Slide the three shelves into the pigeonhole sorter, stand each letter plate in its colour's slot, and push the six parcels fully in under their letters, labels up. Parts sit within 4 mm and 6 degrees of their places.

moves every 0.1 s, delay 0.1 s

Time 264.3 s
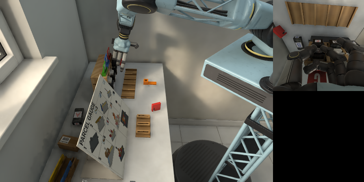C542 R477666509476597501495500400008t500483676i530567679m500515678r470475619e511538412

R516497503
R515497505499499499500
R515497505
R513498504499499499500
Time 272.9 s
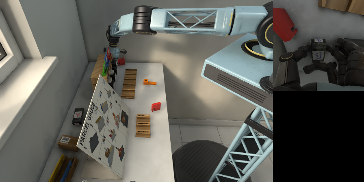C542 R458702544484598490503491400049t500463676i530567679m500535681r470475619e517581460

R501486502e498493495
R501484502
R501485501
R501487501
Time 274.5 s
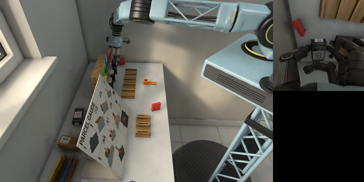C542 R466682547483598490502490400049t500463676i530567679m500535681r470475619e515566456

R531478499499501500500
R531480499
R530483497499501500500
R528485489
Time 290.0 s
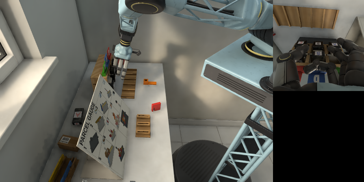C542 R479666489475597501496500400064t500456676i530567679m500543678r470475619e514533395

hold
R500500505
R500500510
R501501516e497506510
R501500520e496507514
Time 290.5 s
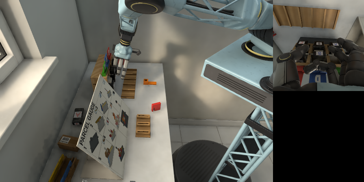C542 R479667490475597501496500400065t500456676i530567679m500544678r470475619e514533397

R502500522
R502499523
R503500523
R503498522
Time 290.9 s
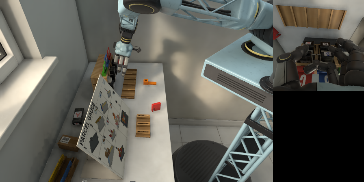C542 R480667499475597501496500400065t500456676i530567679m500544678r470475619e513535403

R502498522
R501499522
R500500518
R500501513
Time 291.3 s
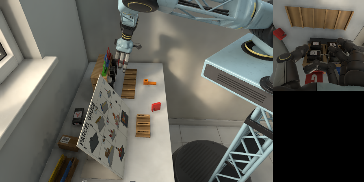C542 R481666507475597501496500400065t500456676i530567679m500544678r470475619e512537411

R500500506
hold
hold
hold
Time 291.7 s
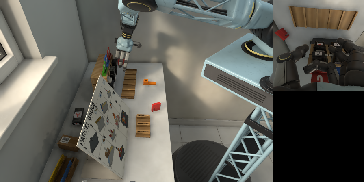C542 R481667511475597501496500400065t500456676i530567679m500544678r470475619e511537414

hold
Rt500519501m500489501
Rt500518502m500490502
Rt500518500m500490501
Rt500516499m500488500
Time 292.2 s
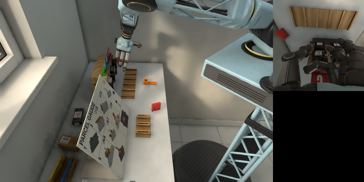C542 R481667511475597501496500400043t500469677i530567679m500536680r470475619e511537413

Rm500487499
Rm500487499
Rm500490499
hold
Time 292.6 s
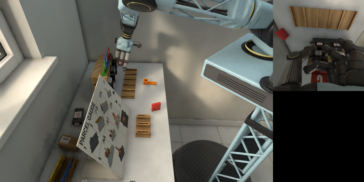C542 R481667511475597501496500400016t500482676i530567679m500521679r470475619e511537413

hold
hold
R499500500
R498500500
R497499500
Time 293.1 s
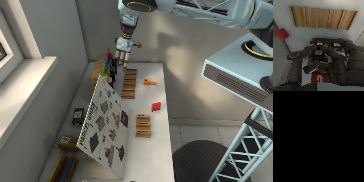C542 R481667511475597501496500400011t500483676i530567679m500517678r470475619e511537413

R496499500
R495499500
R495500501
R494500501
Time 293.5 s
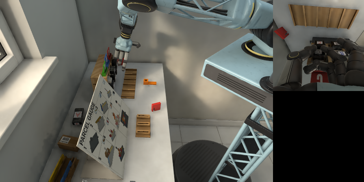C542 R479666511475597501496500400011t500483676i530567679m500517678r470475619e511538413

R494500500e499505498
R495499499
R496499498
R496499497m500499500
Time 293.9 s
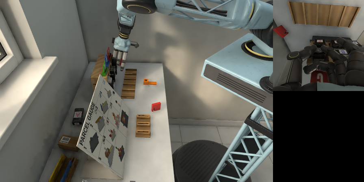C542 R477666511475597501496500400011t500483676i530567679m500517678r470475619e511539413

R496500496m500498499
R496500496t500501500m500497499
R496500497
R496500498m500497499
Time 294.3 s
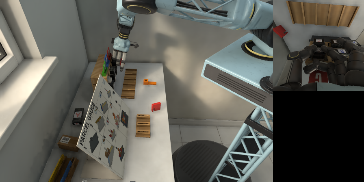C542 R476666510476597501495500400010t500483676i530567679m500516678r470475619e511539412

Rt500500499m500499499
Rm500501500
R496499499t500498500m500502501
hold
Rt500497502m500502501
Rm500502501
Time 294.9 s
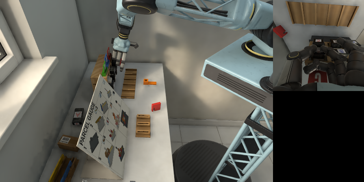C542 R476666509476597501495500400009t500483675i530567679m500516678r470475619e511539411

Rm500503501
Rt500499501
R499499499t500500501
R504499498t500501500m500501500
R511497497500500501500t500501499m500500499
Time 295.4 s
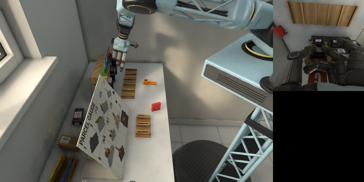C542 R476666509476597501495500400012t500483677i530567679m500518679r470475619e511539411

R518493496500501500500t500502498m500499499
R517487493499503500500t500501499m500499500
R508482489499506500500m500499500
R500478485498509499500t500499500
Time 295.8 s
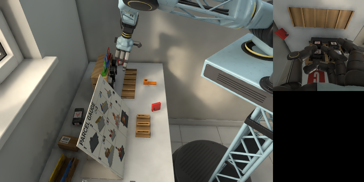C542 R482663507475597501493500400010t500484675i530567679m500517678r470475619e512534410

R498476483498510499500e507484478
R498475483498510499500
R498475484499510499500
R497475485499510499500
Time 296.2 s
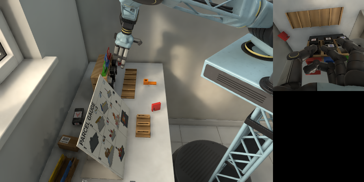C542 R481654501476597503480498402010t500483676i530567679m500517678r470475619e515527402

R497476485499510499500
R497477484498510500500
R496477483498510500500
R493479483498511500500
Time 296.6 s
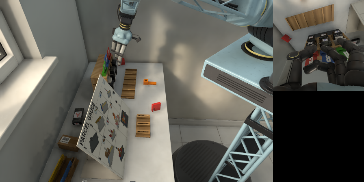C542 R480644495477597504466496406010t500483676i530567679m500517678r470475619e519520394

R489483484499511499500e506497478
R486485484499512500500e505500478
R485487484499512500500
R486487483499512500500
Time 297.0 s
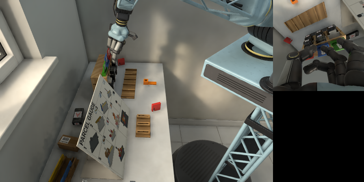C542 R476637488478597506452495412010t500483676i530567679m500517678r470475619e522518385

R487486483499511500500
R487486482499511500500
R487485482499512500500
R486487482500512500500
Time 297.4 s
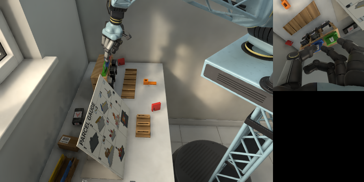C542 R471631481479597509438493422010t500483676i530567679m500517678r470475619e525517378

R484491482500512500500
R482497482500511500500
R479502484500511500500
R477506483500511500500
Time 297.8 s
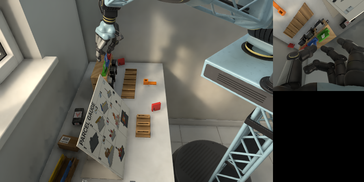C542 R464627474481597512426493433010t500483676i530567679m500517678r470475619e527519370

R476507483500512501500
R477508483500512501500e498522487
R478508483500511501500
R478508484500511500500
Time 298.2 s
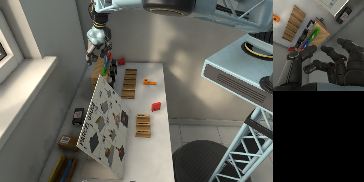C542 R455630467483597515416493446010t500483676i530567679m500517678r470475619e526526365

R477505485501511500500
R480508486500510500500
R482513485500508501500
R486518485500507502500
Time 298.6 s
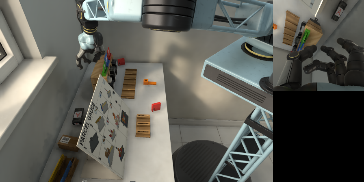C542 R446633461485597518409494460010t500483676i530567679m500517678r470475619e525534361

R488520485499506502500
R489521486499506502500
R488522488499506502500
R488522487499505501500
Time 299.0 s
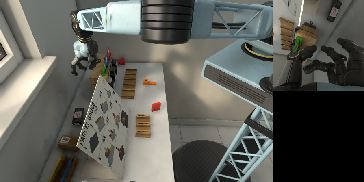C542 R441641455485597519405492469010t500483676i530567679m500517678r470475619e524541359

R488521487499505501500
R488521487500505501500
R488522487500506502500
R488522487499505502500
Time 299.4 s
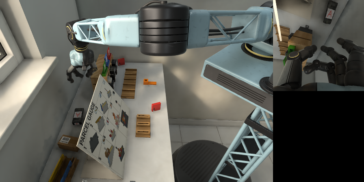C542 R436650450486597519403491476010t500483676i530567679m500517678r470475619e523548359

R490523488499504502500
R492523488
R492524486500502501500
R492523485500502501500
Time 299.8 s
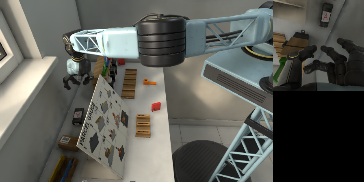C542 R431659445485597519402489482010t500483676i530567679m500517678r470475619e523555358

R492524486500502501500
R493524486500502501500
R494524486499502502500
R495521487499502502500
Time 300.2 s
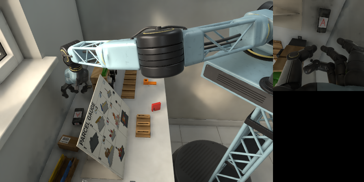C542 R428669439485597520402488485010t500483676i530567679m500517678r470475619e523562357

R496516490500502501500
R497510494
R498505497
hold
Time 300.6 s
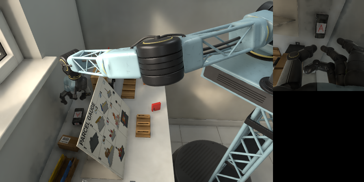C542 R426676434485597520402487488010t500483676i530567679m500517678r470475619e523567356

hold
hold
hold
Rt500481501m500510500
hold
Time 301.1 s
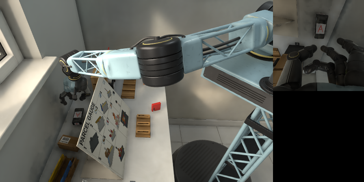C542 R426676434484597520402487488010t500483676i530567679m500517678r470475619e523568356

Rt500481500m500511500
Rt500484499m500512500
Rm500513500
Rm500513500
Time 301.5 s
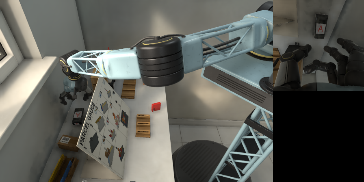C542 R426676434484597520402487487044t500462676i530567679m500530678r470475619e523567356

Rm500510500
hold
hold
Rm500502500
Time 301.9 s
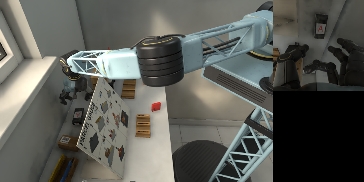C542 R426676434484597520402487487064t500456676i530567679m500543678r470475619e523567356

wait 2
R500502497
R500505494
R500509490500501500500
R499512489
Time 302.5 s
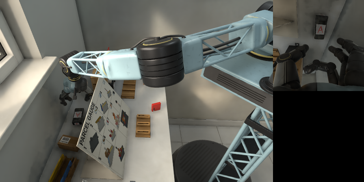C542 R426677433484597520402487487066t500456676i530567679m500544678r470475619e523568356

R499513487500501500500
R498513487
R497513488500501500500
R497513489
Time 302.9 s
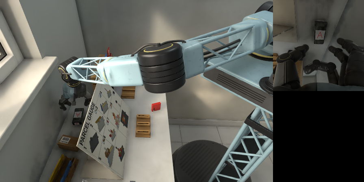C542 R425682428485597520401487489066t500456676i530567679m500544678r470475619e524572354

R497513489500501499500
R499513488
R499512488499501500500
R499511488
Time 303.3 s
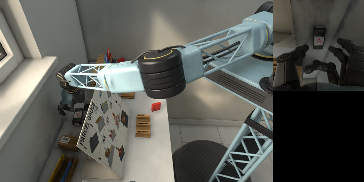C542 R424688424486597521401488490066t500456676i530567679m500544678r470475619e525576354

R498509490500501500500
R498508492
R499504495
hold
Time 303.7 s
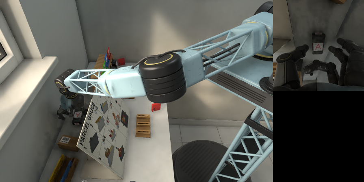C542 R423692419487597521401488491066t500456676i530567679m500544678r470475619e525579353

hold
hold
hold
R501500501
Re497488504
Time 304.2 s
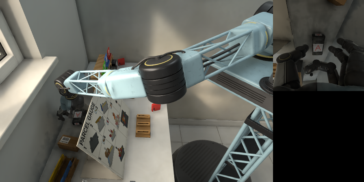C542 R423692419486597521401488491066t500456676i530567679m500544678r470475619e525579353

Re493478509
Re491474512
Re493477511
Re493478511
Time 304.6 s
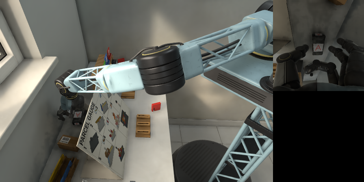C542 R423692419486597521401488492066t500456676i530567679m500544678r470475619e523573356

R500499500
hold
hold
hold
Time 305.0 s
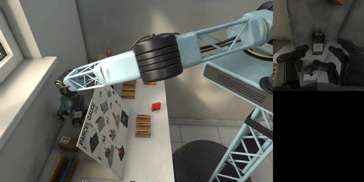C542 R423692419486597521401488491066t500456676i530567679m500544678r470475619e522567359

hold
R500502500
R500505499
R500509499500500499500e495499509
R500511499500500498500
